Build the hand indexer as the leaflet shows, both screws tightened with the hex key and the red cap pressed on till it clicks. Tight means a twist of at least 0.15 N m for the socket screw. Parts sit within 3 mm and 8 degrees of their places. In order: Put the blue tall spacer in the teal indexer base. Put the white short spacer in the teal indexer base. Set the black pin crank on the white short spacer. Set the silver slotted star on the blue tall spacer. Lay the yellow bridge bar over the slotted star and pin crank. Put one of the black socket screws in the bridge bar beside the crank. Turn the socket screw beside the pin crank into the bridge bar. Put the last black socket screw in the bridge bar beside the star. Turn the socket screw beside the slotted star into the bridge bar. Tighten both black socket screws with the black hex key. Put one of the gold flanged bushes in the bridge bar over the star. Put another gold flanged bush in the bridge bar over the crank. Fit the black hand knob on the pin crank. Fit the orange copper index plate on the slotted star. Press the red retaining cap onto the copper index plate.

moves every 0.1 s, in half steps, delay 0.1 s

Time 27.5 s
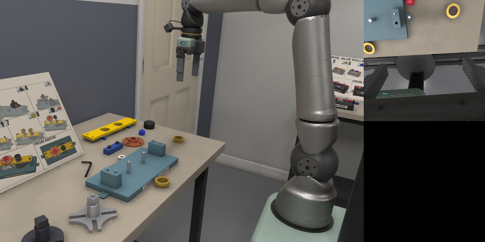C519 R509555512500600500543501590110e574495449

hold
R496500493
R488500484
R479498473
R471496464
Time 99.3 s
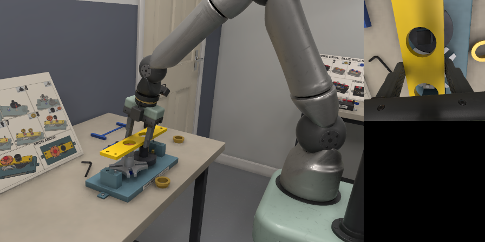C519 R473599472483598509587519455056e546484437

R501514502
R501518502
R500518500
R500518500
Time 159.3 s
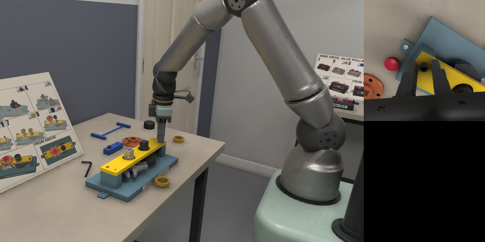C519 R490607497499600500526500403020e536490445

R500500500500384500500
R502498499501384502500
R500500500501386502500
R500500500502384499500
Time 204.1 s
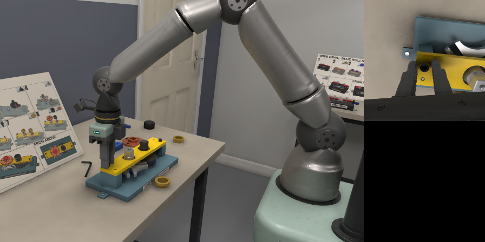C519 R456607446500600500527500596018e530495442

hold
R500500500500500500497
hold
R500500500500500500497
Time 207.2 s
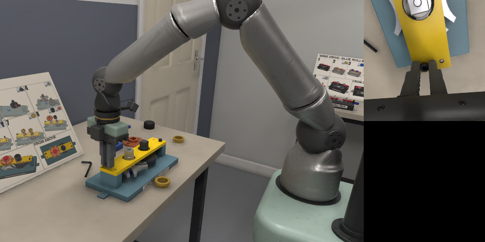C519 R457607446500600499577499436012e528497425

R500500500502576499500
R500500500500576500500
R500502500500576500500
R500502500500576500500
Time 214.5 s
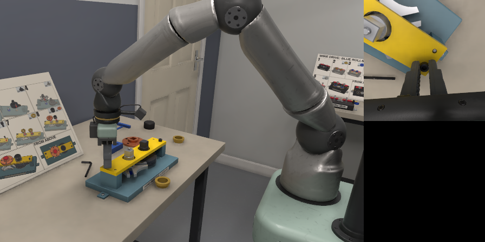C519 R457607446500600500512500401012e527499418

R500500500500568500500
R500500500500540500500
hold
hold
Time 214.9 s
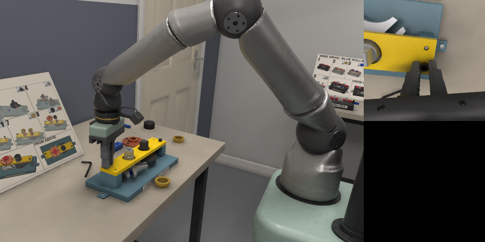C519 R456607445500600499472499404012e526501414

R500500500500500500508
hold
hold
hold
R500500500500488500500
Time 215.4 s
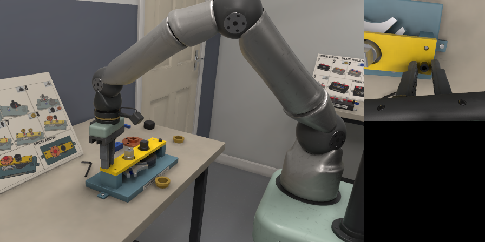C519 R456607445500600499472499404020e526501414

R500500500500446500500
R500500500500404500500
R501500502500386500500
R501500502500384500500
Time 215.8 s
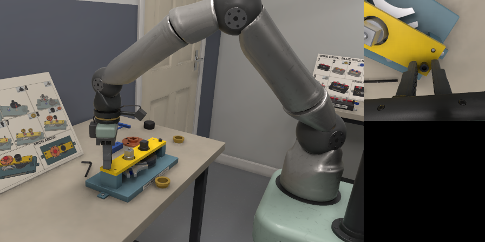C519 R457607446501600500523499403020e527499418

R500500500498384501500
R499500498498384501500
R500498500500384500500
R500500500500384500500
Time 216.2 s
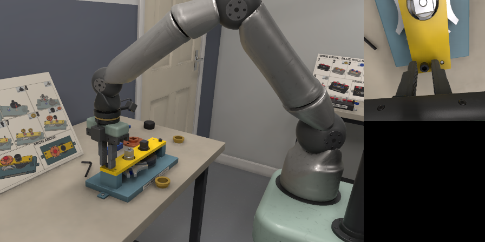C519 R457607446500600500590499457020e528497426

R500500500500384500500
R500500500500384500500
R500500500500384500500
R501500502498384501500
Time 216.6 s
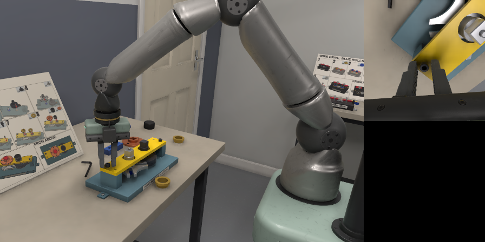C519 R457607446500600500594499534020e529496434

R501500502498384501500
R500500500500396500500
R499500498500440500500
R499500498500482500500
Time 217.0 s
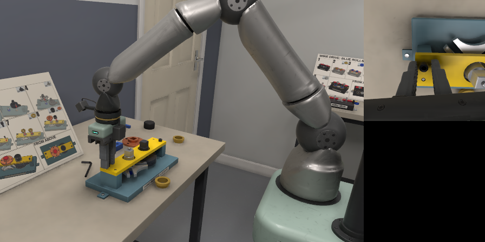C519 R456607446500600500531500595020e530495441

hold
hold
hold
R501500502500500500497
R501500502500500500496
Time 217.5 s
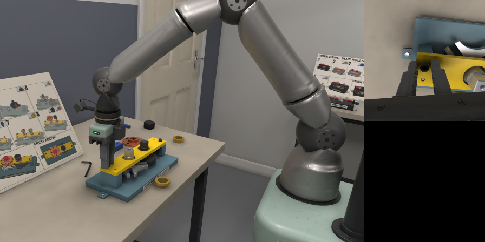C519 R456607446500600500528500596020e530495442

R500500500500500500497
hold
R500500500500500500497
hold
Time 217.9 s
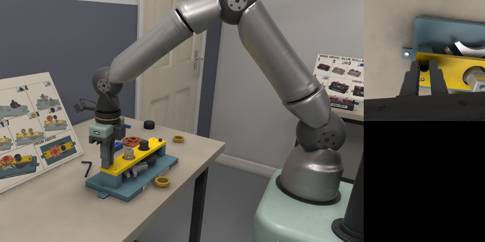C519 R456607446500600500528500596014e530495442

hold
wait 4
R500500500500508500500
R500500500500536500500
R500500500500564500500
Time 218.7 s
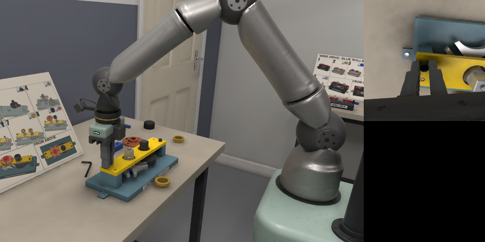C519 R456607446500600500530500595012e530495442

R500500500499576498500
R500500500499578498500
R500500500502576499500
R500500500502576499500
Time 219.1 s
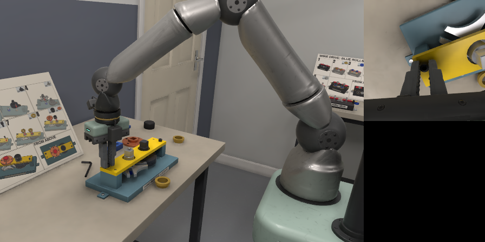C519 R457607446500600499575500566012e529495437

R500500500500578500500
R500500500500578500500
R500500500500576500500
R500500500500576500500
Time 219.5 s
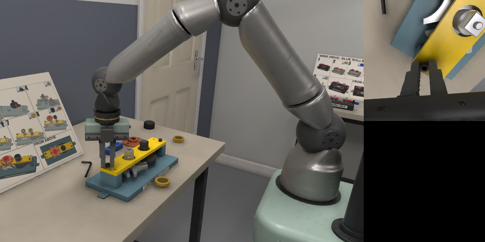C519 R457607446501600500599499512012e528496432

R500500500502576499500
R500500500502576499500
R500500500500576500500
R500500500500578500500
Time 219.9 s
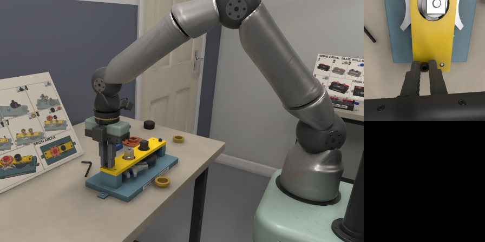C519 R457607446501600500592499461012e528497427

R500500500500578500500
R500500500500576500500
R500500500502576499500
R500500500502578499500
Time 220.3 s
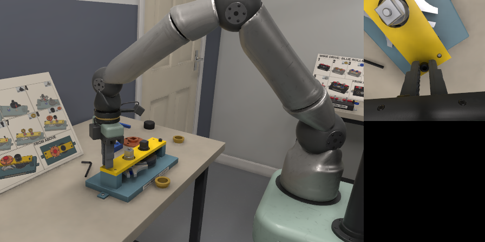C519 R457607446500600499548499412012e527498422

R500500500500578500500
R500500500500576500500
R500500500500568500500
R500500500500540500500
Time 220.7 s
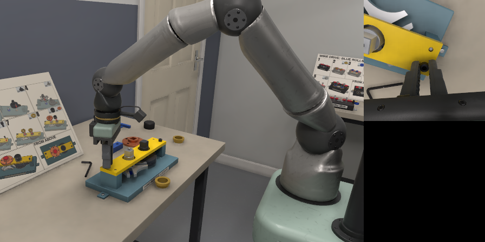C519 R457607445500600499490499401012e527500416

hold
hold
R500500500500500500508
hold
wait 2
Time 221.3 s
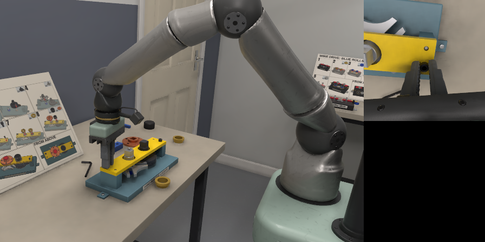C519 R457607445500600499472499404012e526501414

hold
hold
hold
hold
R500500500500488500500
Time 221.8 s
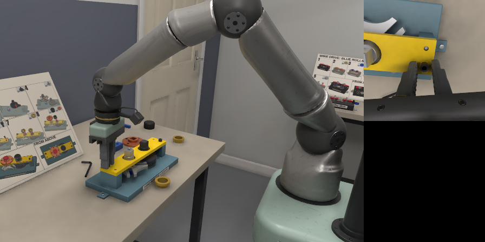C519 R457607445500600499472499404020e526501414

R500500500500446500500
R500500500500404500500
R500500500500386500500
R500500500500384500500
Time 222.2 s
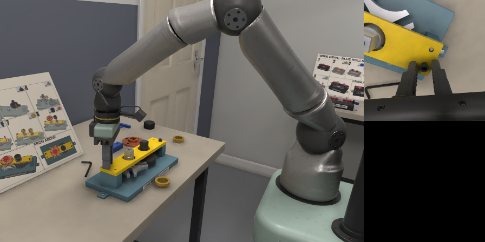C519 R457607445501600499511499401020e527499418

R500500500498384501500
R501500502498384501500
R501500502500384500500
R500500500500384500500
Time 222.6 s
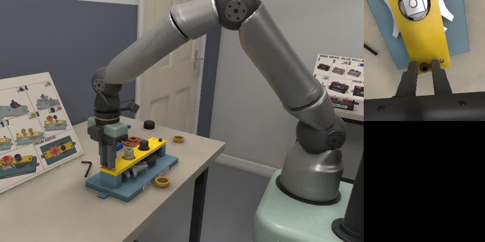C519 R457607446501600499578499438020e528497426

R499500498500384500500
R500500500500386500500
R500500500500384500500
R500500500498384501500
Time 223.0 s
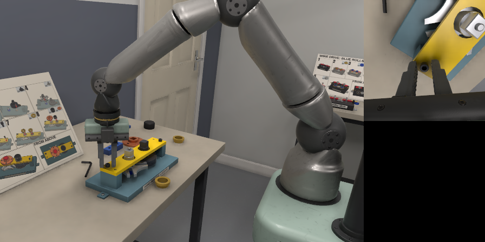C519 R457607446501600501597499523020e528496433

R501500502498384501500
R501500502500396500500
R500500500500440500500
R499500498500482500500
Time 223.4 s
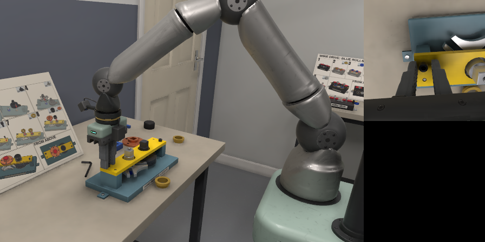C519 R457607446500600501536500593020e530495441

hold
hold
R500500500
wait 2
R500500500500500500497
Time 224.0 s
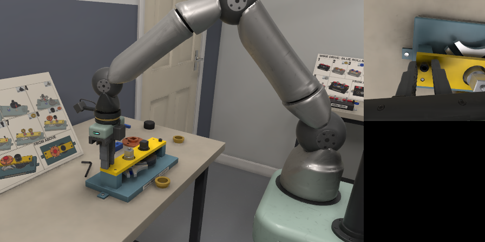C519 R456607446500600500528500596020e530495442

R500500500500500500496
R500500500500500500497
hold
R500500500500500500497
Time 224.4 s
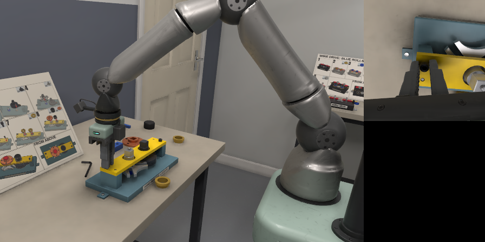C519 R456607446500600500528500596014e530495442

hold
hold
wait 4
R500500500500506500500
R500500500500536500500
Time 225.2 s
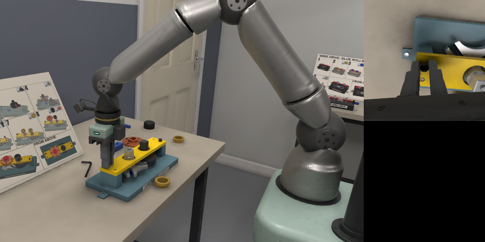C519 R456607446500600500529500596012e530495442

R500500500500564500500
R500500500500576500500
R500500500500578500500
R500500500499576498500
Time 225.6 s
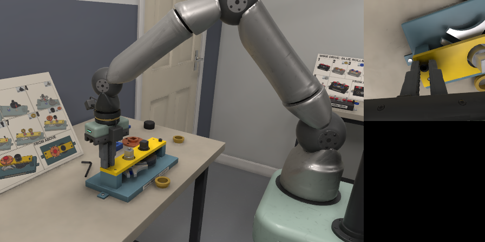C519 R457607446500600500570500571012e529495438

R500500500499576498500
R500500500502578499500
R500500500502578499500
R500500500500576500500
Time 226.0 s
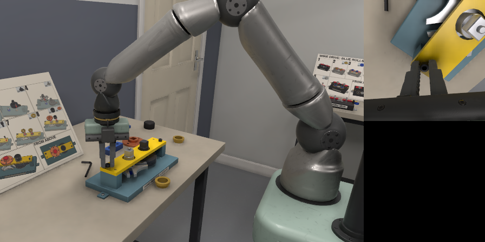C519 R457607446501600500596499527012e528496433

R500500500500576500500
R500500500500576500500
R500500500500576500500
R500500500502576499500
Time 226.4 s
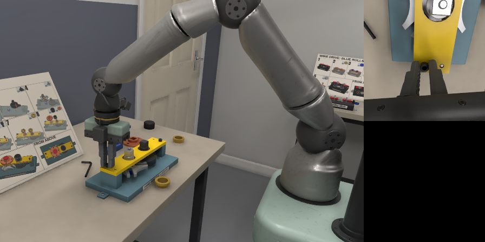C519 R457607446501600499595499468012e528497428

R500500500502578499500
R500500500500578500500
R500500500500576500500
R500500500500576500500
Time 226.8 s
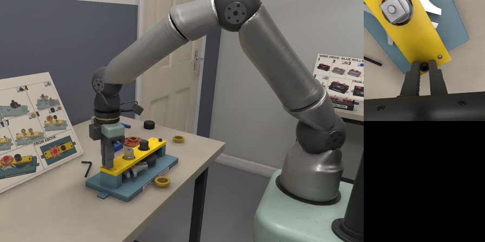C519 R457607446501600499554498416012e527498423

R500500500500576500500
R500500500502576499500
R500500500502578499500
R500500500500570500500
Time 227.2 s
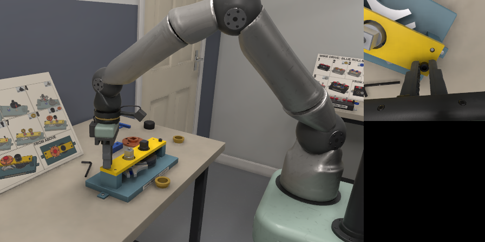C519 R457607446501600499505499400012e527499418

R500500500500540500500
hold
hold
R500500500500500500508
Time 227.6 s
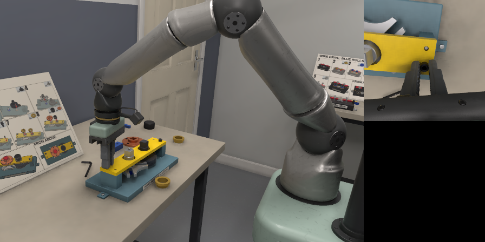C519 R457607445500600499472499404012e526501414

hold
hold
hold
R500500500500488500500
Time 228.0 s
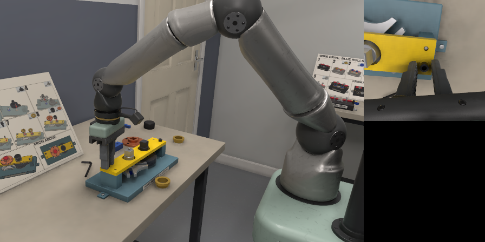C519 R457607445500600499472499404020e526501414

R500500500500446500500
R501500502500404500500
R500500500500386500500
R500500500500384500500
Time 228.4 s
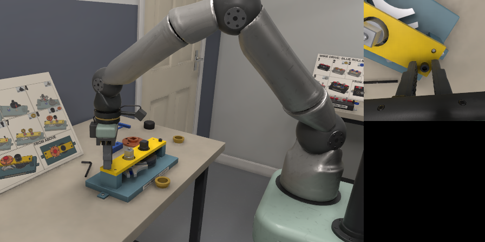C519 R457607446501600499522499403020e527499418

R500500500498384501500
R500500500498384501500
R500500500500384500500
R502498499500384500500
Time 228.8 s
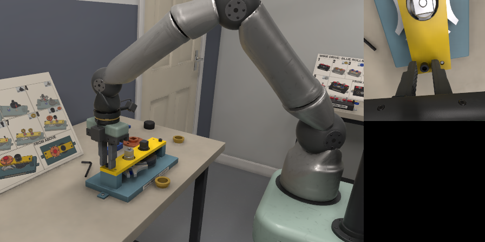C519 R457607446501600500590499457020e527497426

R502500499500384500500
R501500502500384500500
R498500501500384500500
R498500501498386501500
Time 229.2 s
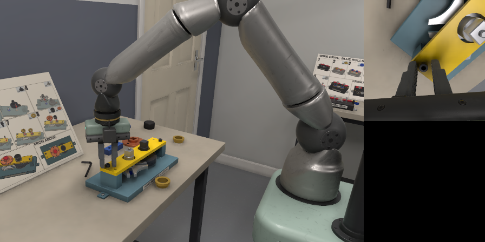C519 R457607446501600501594499534020e529496434

R500500500500384500500
R500500500500396500500
R499500498500438500500
hold
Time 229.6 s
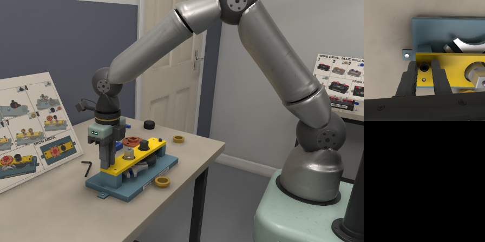C519 R456607446500600501531499595020e529495441

hold
hold
hold
R500500500500500500497
R500500500500500500496
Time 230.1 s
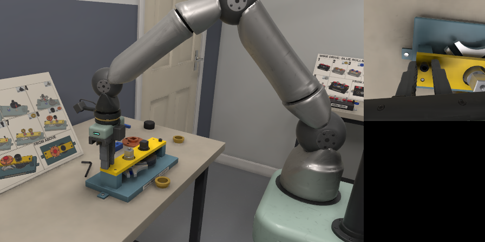C519 R456607446500600501528499596020e529495442

R500500500500500500497
hold
R500500500500500500497
hold
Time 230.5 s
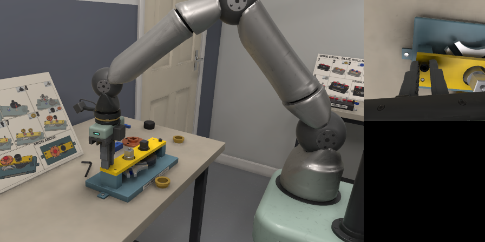C519 R456607446500600501528499596014e529495442

R500500500500500500497
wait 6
R500500500500508500500
R500500500500538500500
R500500500500564500500
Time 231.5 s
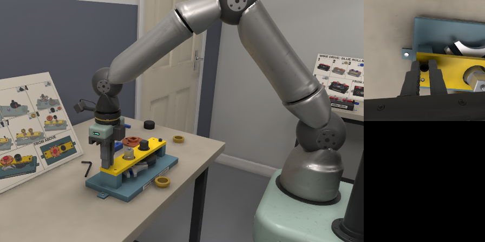C519 R456607446500600501529499596012e529495441

R500500500500574500500
R500500500500578500500
R500500500500578500500
R500500500500576500500
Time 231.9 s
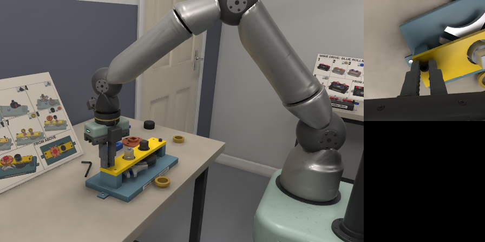C519 R457607446500600501570499571012e529495437

R500500500500576500500
R500500500500578500500
R500500500500576500500
R500500500500576500500
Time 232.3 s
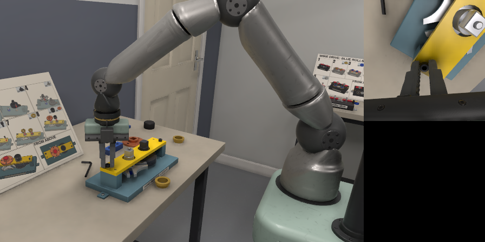C519 R457607446501600500598499519012e528496432

R500500500499578498500
R500500500499576498500
R500500500500576500500
R500500500502578499500
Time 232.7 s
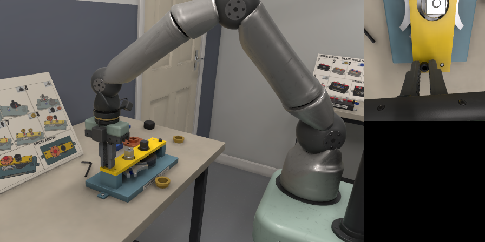C519 R457607446501600499589498454012e527497427

R500500500502576499500
R500500500500576500500
R500500500500578500500
R500500500500576500500
